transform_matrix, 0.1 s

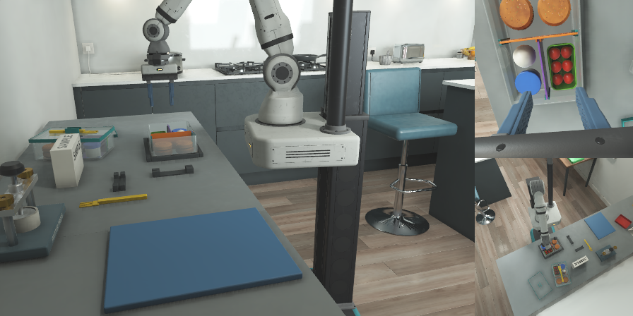R 444 -47 147, 0 0 -100, 99 15 0, 53. Base. Camera 291 1267 383, -7 -95 -32, -100 7 -2
matrix: -0.153 0.988 0.001 0.444 0.988 0.153 0.000 -0.047 0.000 0.001 -1.000 0.147; gripper: 0.053
base: 0.000 0.000 0.000

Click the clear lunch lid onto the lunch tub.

matrix: -0.101 0.995 0.001 0.480 0.995 0.101 0.000 -0.057 0.000 0.001 -1.000 0.157; gripper: 0.061
